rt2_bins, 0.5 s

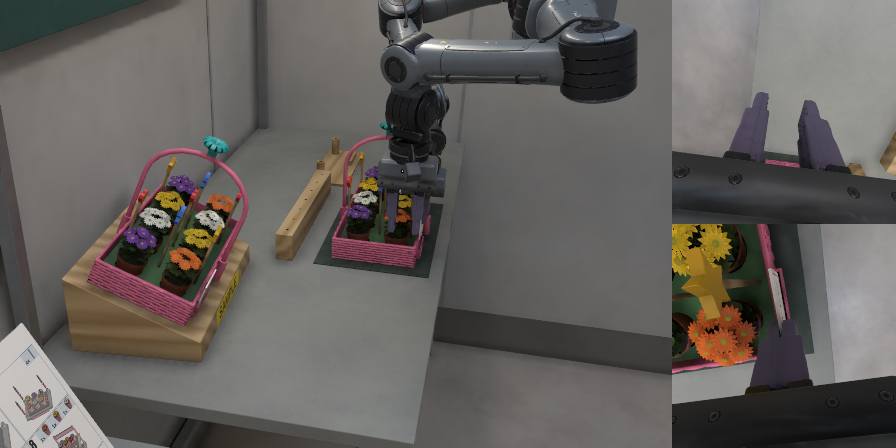R 238 66 119, 0 -19 -98, -100 0 0, 1. L 239 459 282, 0 0 -100, 100 0 0, 30. Base. Camera 128 1611 834, 18 -88 -43, -98 -21 3

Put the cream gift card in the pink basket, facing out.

0 128 129 112 128 128 128 255 128 128 128 128 128 128 173 128 128 128
